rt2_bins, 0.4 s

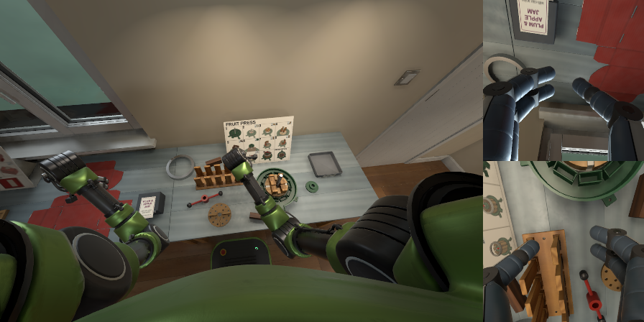R 494 -65 194, -4 -24 -97, -100 0 4, 58, tips 0 -37 146, 12 38 147, -12 39 147. L 417 566 314, 18 1 -98, -7 100 0, 20, tips 0 19 146, 12 -18 147, -12 -17 146. Base. Head -6 59. Camera 101 -5 950, 51 -5 -86, -10 -99 0

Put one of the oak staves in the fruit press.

0 156 196 135 179 132 130 206 128 139 128 128 116 128 128 116 128 128 128 128 128 128 128 216 128 128 128 128 128 128 128 128 128 128 128 128 128 128
